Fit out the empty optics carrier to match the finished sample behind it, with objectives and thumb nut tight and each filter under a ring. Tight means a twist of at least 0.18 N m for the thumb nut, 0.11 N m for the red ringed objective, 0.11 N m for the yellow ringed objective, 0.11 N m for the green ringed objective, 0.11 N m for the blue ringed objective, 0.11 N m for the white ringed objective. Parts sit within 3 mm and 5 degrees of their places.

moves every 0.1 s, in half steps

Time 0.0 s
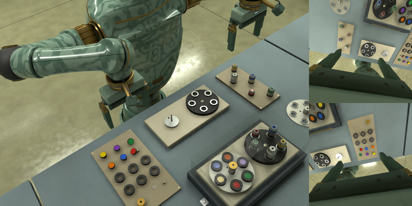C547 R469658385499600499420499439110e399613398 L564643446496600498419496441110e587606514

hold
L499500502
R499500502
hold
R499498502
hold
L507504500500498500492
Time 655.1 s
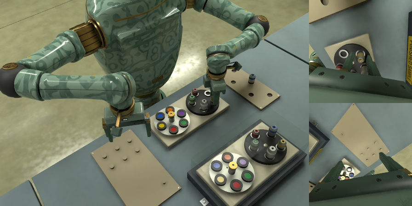C547 R466683385499600500401499487108e395625394 L545711448500600497511496401037e589669500

L499500502500462500500
L500498500500444500500
L502498501500440500500
L501498503500438500500
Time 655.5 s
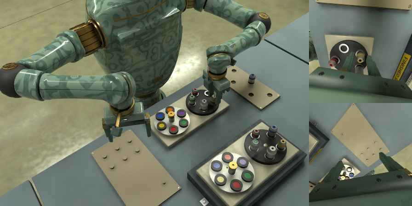C547 R466683385499600500401499487108e395625394 L544711449502600497550496413037e590666500

L498500503500438500500
L499500502500440500500
L500500500500440500500
L500498500500438500500
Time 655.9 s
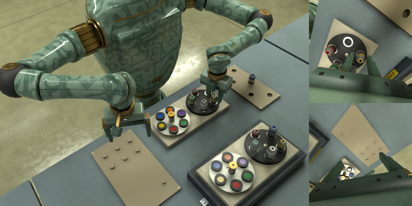C547 R466683385499600500401499487108e395625394 L543711449503600498584496445037e591662500

L500498500500438500500
L500498500500440500500
L500498500500440500500
L499500502500440500500
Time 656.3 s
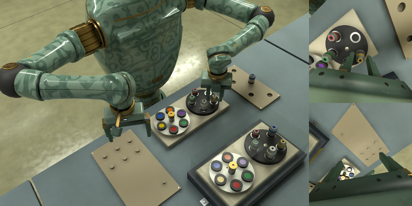C547 R466683385499600500401499487108e395625394 L542711449504600500599496489037e591659499

L499500502500438500500
L499498502500438500500
L499498502500440500500
L499500502500440500500
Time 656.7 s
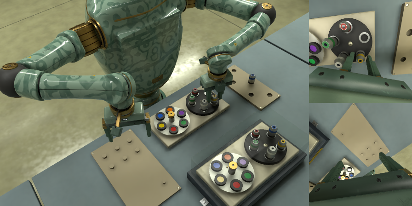C547 R466683385499600500401499487108e395625394 L541711449503600502594496534037e592655499

L500498500500438500500
L500498500500438500500
L500498500500440500500
L499500502500440500500
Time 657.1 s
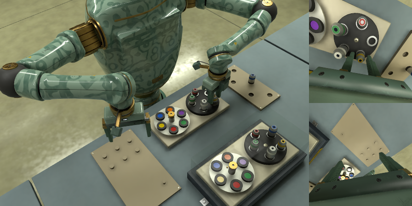C547 R466683385499600500401499487108e395625394 L540711448502600503568496573037e592652499

L499500502500440500500
L500498500500440500500
L498498499500438500500
L500498500500438500500
